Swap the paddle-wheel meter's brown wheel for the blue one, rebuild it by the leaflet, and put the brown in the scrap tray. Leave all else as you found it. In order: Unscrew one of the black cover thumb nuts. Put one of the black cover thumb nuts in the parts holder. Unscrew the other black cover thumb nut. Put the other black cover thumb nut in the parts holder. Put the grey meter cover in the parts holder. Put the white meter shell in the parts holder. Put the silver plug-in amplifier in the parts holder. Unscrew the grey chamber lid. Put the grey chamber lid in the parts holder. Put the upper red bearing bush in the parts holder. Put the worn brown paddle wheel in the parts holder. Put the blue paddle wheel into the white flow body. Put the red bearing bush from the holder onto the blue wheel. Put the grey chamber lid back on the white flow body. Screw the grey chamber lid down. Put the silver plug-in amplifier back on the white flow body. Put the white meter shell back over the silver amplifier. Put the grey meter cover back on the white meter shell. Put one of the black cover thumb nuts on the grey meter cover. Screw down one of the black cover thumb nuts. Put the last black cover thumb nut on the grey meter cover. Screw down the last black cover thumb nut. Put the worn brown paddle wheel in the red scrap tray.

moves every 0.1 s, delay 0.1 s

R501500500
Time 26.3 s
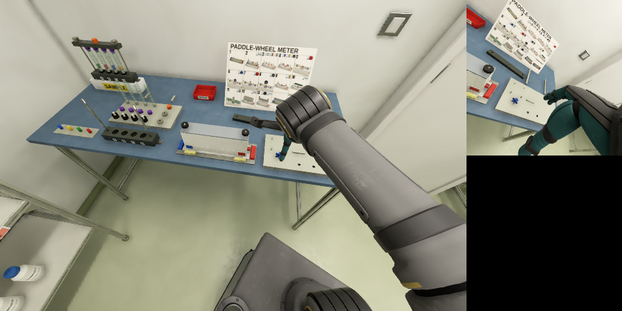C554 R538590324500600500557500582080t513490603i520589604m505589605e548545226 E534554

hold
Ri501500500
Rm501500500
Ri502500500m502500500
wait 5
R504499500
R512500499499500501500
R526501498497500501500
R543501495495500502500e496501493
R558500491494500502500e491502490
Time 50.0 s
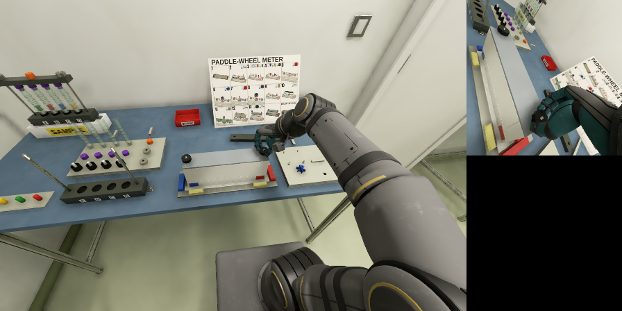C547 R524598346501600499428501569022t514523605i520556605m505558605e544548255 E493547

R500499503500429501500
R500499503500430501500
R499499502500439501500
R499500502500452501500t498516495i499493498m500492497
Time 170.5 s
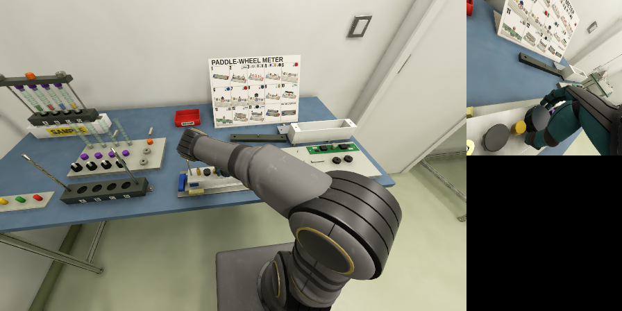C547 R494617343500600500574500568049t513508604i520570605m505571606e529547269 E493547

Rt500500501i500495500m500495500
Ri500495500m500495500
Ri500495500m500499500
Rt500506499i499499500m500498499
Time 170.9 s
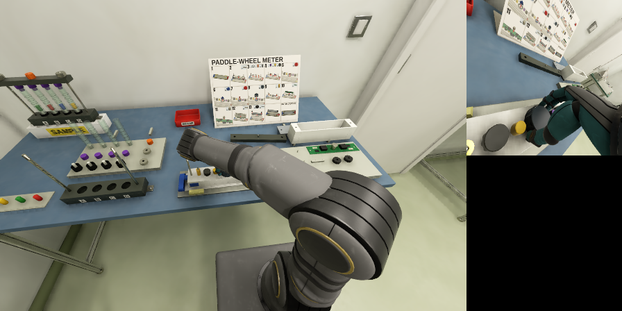C547 R494617343500600500574500568044t513509605i520565605m505566606e529547269 E493547

Rt501514498i499496499m500495498
Rt501521497i499493499m500491498
Rt501520497i499491499m500491498
Rt502520496i499490498m500489497
hold
R501500501500499500500
R501499501500497500500m500490498
R501499501500488500500
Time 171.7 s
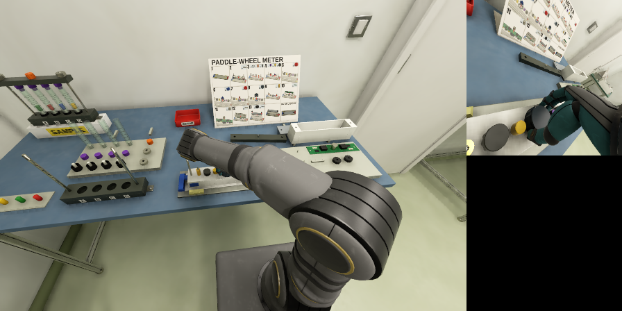C547 R494617343500600500573500568041t513511604i520564605m505565605e529547269 E493547

R500499500500474500500
R500500500500457500500
R500500500500444500500
R501499501500437500500
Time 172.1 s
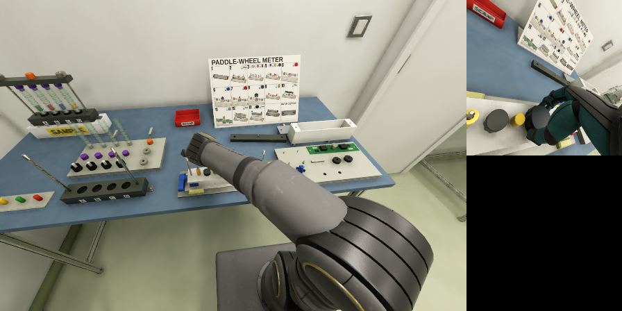C547 R494617343500600500530500595041t513512604i520565605m505565605e530548257 E493547

R501499501500435500500
R501499501500436501500
R501499501500437501500
R501500501500439501500t499520497i499490499
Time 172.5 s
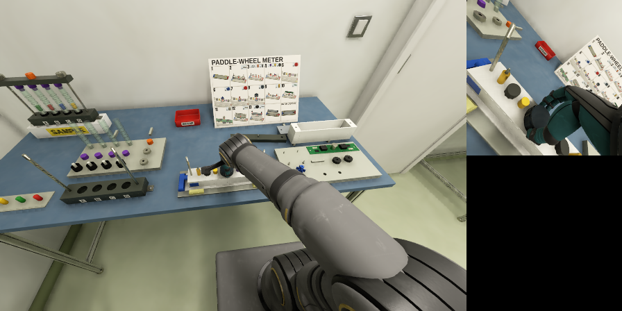C547 R494617343500600500457500590041t514511604i520565605m505565605e539548252 E493547

R501500502500443500500
R501500502500449500500t499515498i499492499m500493498
R501500502500462500500t500505500i500497500m500498500
R500500502500476501500t500499500i500501500m500501500
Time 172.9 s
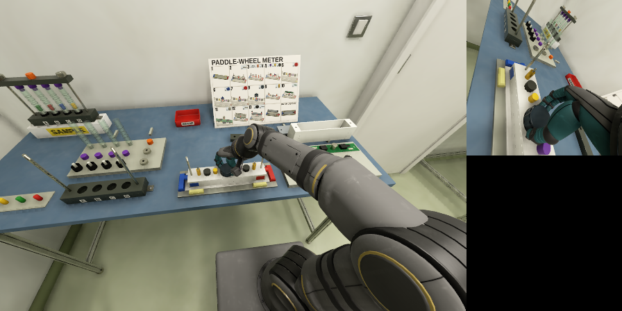C547 R494616343500600500418500557041t515511605i520565605m506565605e544548260 E493547

R500500501500490500500i500502500m500502500
R500500501499501500500t499499500i500502500m500503500
R500500500499518500500t499498500i500503500m500503500
R501500500499533500500t499497500i500503500m500504500
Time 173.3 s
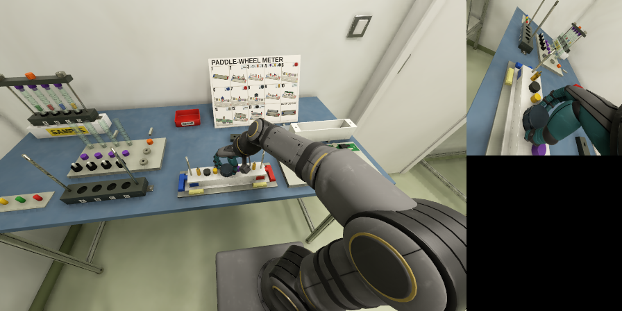C547 R494617343500600500416500554046t515508605i521567605m506568605e543548261 E493547

R501500500500547500500
R500499500500555500500
R499499501500559500500t499501500i500501500
R499500501500560500500
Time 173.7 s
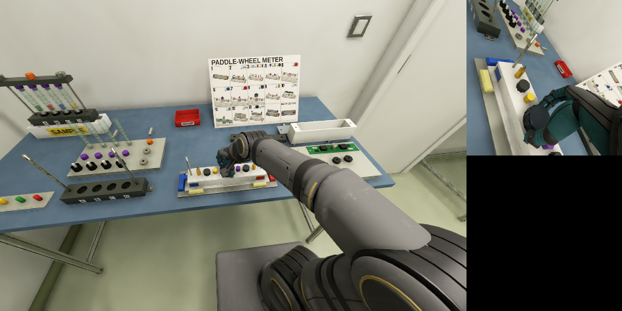C547 R494616343500600499461501592051t514506605i520569605m506570605e540548252 E493547

R500500501500562500500
R501501501501565499500t499501500
R501500501501565499500
R500499501501561500500
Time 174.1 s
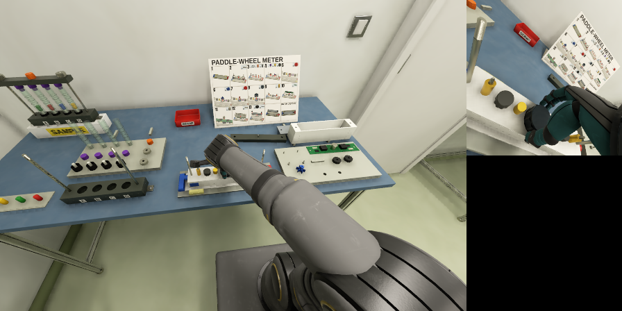C547 R494617343500600499533501594050t513508605i520570605m506571605e530548255 E493547

R500498501501549500500t500504500i500495500m500495500
R501499501501533500500
R501500501500517500500t500504500i500495500m500495500
R501500501500505500500t500499500i500499500m500498500
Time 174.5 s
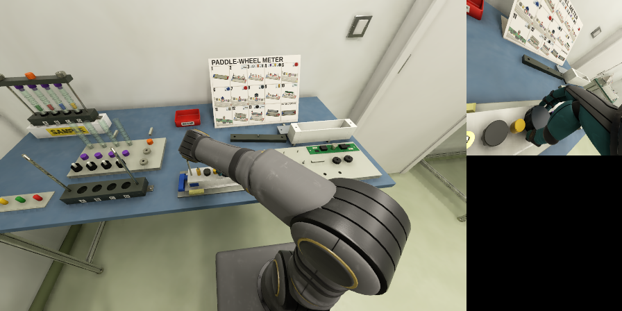C547 R494616343500600500572500569044t513510605i520566605m506567605e529547268 E493547

R500500500500492500500t500506499i499497499m500497499
R500500500500476500500t501514498i499494499m500494498
R501500500499459500500t501520497i499491499m499491498
R501500500499445500500
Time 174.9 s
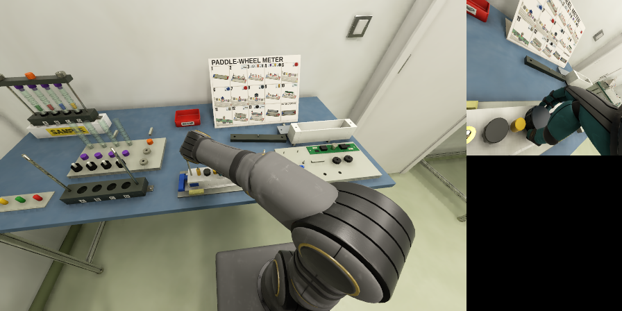C547 R494617343500600500556500583041t513512604i520564605m505566605e529547261 E493547

R501499500500437500500t500520497i499490499m500490498
R501499500501435501500m500490498
R502499501501435501500i499489498
R502500502500437501500
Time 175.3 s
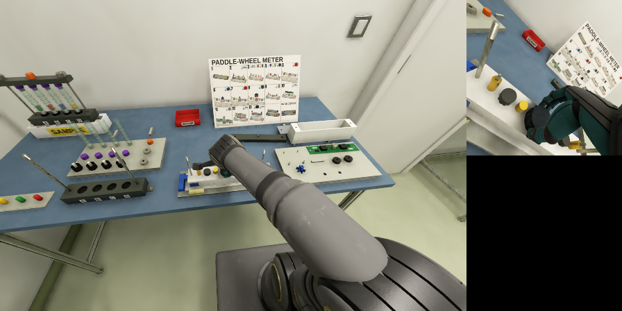C547 R494616343500600499485501599040t514512605i520564605m505566605e535548250 E493547

R502500502500439500500
R502500502500443500500
R501500502500448501500t499516497i499492499m500492498
R501500502500460501500t499506500i500497500m500497500
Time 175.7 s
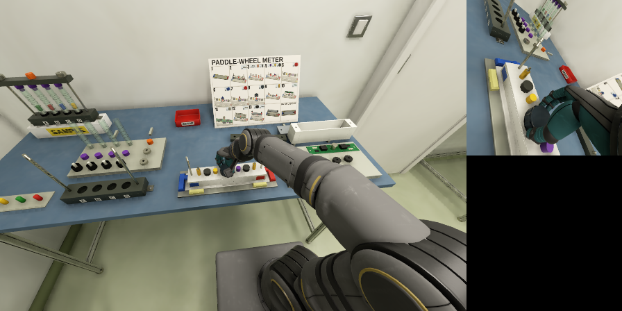C547 R494616343501600500426501567040t515512605i521564605m505565605e543548258 E493547

R501500503500474501500t499500500i500501500m500501500
R501500502500489500500t499499500m500502500
R501500502500501500500t499499500i500502500m500502500
R501500501500517500500t498499500i500502500m500503500
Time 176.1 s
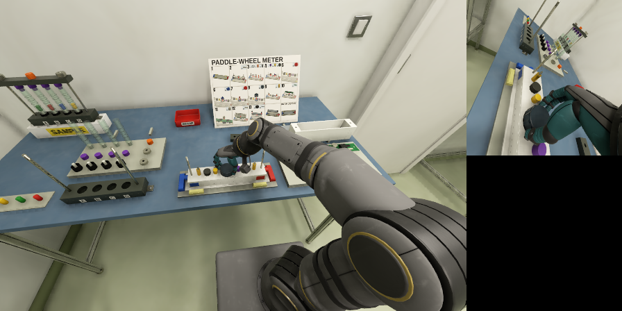C547 R494616343500600500413500550044t516509605i521566605m505566605e543547262 E493547

R501500501500532500500t498497500i500505500m500504500
R500500501500546500500t498496500i500504500
R500499501500554500500t499498500
R500499500500558500500t499500500i499501500
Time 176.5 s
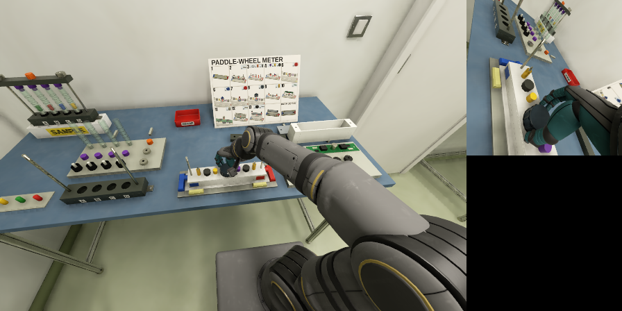C547 R494616343501600499444501583051t514506605i521570605m505570605e542548254 E493547

R500500500500560500500
R500500501501562500500
R500500502501565500500t499501500
R500500502501565500500
